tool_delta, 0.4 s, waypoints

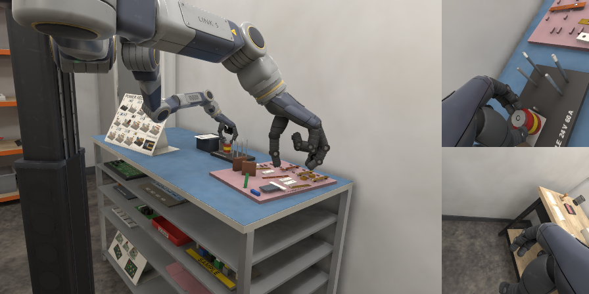R 150 171 575, 1 100 0, 100 -1 0, 49, tips 15 14 125, 24 79 126, 6 78 125, -10 40 66, -21 40 60. L 44 348 1480, 1 100 0, -100 1 -10, 26, tips 15 -27 124, 23 -67 125, 6 -68 125, -10 -42 61, -21 -39 56. Base. Camera 428, 1 25 97, 100 -4 0

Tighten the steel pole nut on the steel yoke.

R502501500501499501501t500500500m500499500r500500500l500500499 L500499503501498410509t500505500i500495500m500497500r500501505l500500504 B500500500
